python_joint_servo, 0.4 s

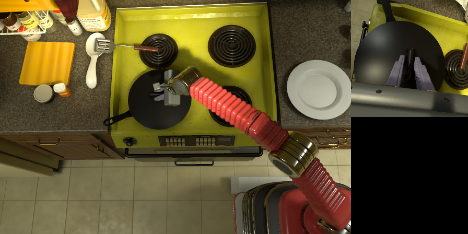R joints 41 41 62 15 49 -50, 677 -496 1001, 49 -16 -86, -1 -98 17, 25. Camera 518 -26 2237, 7 -29 -96, -100 0 -7
arm.servo_j([0.714, 0.720, 1.087, 0.269, 0.852, -0.878])
arm.gripper.move(0.025)

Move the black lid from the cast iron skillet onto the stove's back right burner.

arm.gripper.move(0.000)
